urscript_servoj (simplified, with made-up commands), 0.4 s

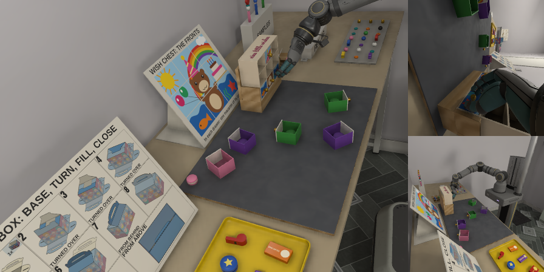R joints 69 74 69 85 -16 40 -131, 590 -95 73, 67 3 -74, -5 100 0, 24, tips 13 21 105, 18 58 105, 4 57 105. Torso joints 529. Base. Camera 311 948 677, 41 -68 -61, -91 -38 -19
servoj([1.2019, 1.2927, 1.2017, 1.4797, -0.2795, 0.7057, -2.2938])
rq_move(179)
set_thumb([0.013, 0.021, 0.105])
set_index([0.018, 0.058, 0.105])
set_middle([0.004, 0.057, 0.105])
set_torso([0.529])
set_base([0.000, 0.000, 0.0000])

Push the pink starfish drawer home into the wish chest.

servoj([1.3445, 1.2219, 1.2348, 1.6986, -0.2705, 0.6377, -2.2810])
rq_move(165)
set_thumb([0.013, 0.019, 0.105])
set_index([0.018, 0.060, 0.105])
set_middle([0.004, 0.060, 0.105])
